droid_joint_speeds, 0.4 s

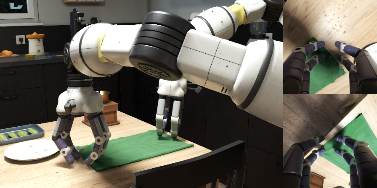R joints 127 10 -129 85 -53 62 127, 770 -61 781, 10 4 -99, -33 94 0, 38, tips 30 -32 234, 29 32 235, -29 32 235, -29 -32 235. L joints 114 21 -123 60 -63 86 50, 892 329 780, -5 9 -99, 95 32 -1, 38, tips 29 32 234, 29 -32 235, -29 -32 234, -29 32 235. Torso joints 387. Camera 131 1174 1232, 51 -83 -21, -85 -52 -2

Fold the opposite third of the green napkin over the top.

[0.02, 0.04, 0.01, -0.02, 0.01, 0.04, -0.04, 0.81, 0.000, 0.000, 0.000, 0.000, 0.000, 0.000, 0.000, 0.000, 0.000, 0.000, 0.000, 0.000, -0.06, -0.12, 0.03, -0.33, 0.02, 0.10, -0.17, 0.81, 0.000, 0.000, 0.000, 0.000, 0.000, 0.000, 0.000, 0.000, 0.000, 0.000, 0.000, 0.000, 0.000]
